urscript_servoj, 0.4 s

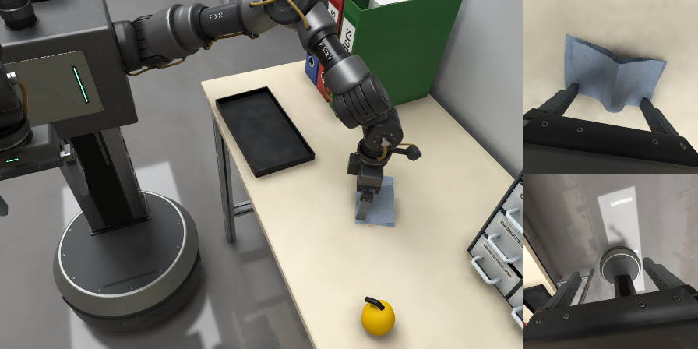R joints 149 -11 -135 78 -38 67 -172, 505 13 250, 0 0 -100, 0 -100 0, 110. L joints -49 134 10 73 -50 39 -9, 516 619 14, 0 0 -100, 87 -50 0, 110. Torso joints 590. Camera 1011 196 769, -62 22 -75, 34 94 0
servoj([2.6061, -0.1999, -2.3642, 1.3655, -0.6658, 1.1780, -3.0000]) # right
rq_move(0) # right
servoj([-0.8516, 2.3379, 0.1689, 1.2739, -0.8738, 0.6853, -0.1525]) # left
rq_move(1) # left
set_torso([0.590])

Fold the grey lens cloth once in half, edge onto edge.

servoj([2.6062, -0.2018, -2.3646, 1.3633, -0.6654, 1.1797, -3.0004]) # right
servoj([-0.8531, 2.3474, 0.1732, 1.2765, -0.8793, 0.6938, -0.1448]) # left
